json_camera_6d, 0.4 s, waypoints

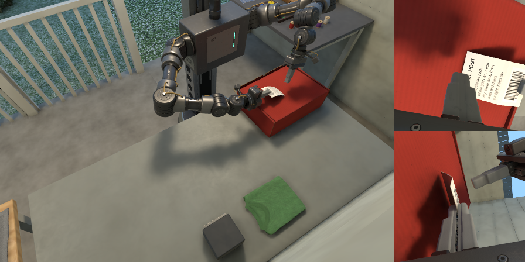R 344 -187 1122, 84 -34 42, 11 -65 -75, 0. L 453 -253 1143, -13 80 59, -82 25 -52, 0. Base. Camera 1777, -5 -57 -82
{"right": {"position": [0.344, -0.187, 1.122], "rotation": [-0.532, -0.679, 0.506, 0.112, -0.649, -0.752], "gripper": 0.000}, "left": {"position": [0.453, -0.253, 1.143], "rotation": [0.564, 0.549, -0.617, -0.815, 0.249, -0.523], "gripper": 0.000}, "base": [0.000, 0.000, 0.000]}

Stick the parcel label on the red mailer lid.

{"right": {"position": [0.342, -0.180, 1.130], "rotation": [-0.531, -0.680, 0.506, 0.114, -0.649, -0.752], "gripper": 0.002}, "left": {"position": [0.436, -0.243, 1.143], "rotation": [0.565, 0.551, -0.614, -0.814, 0.253, -0.522], "gripper": 0.000}, "base": [0.000, 0.000, 0.000]}
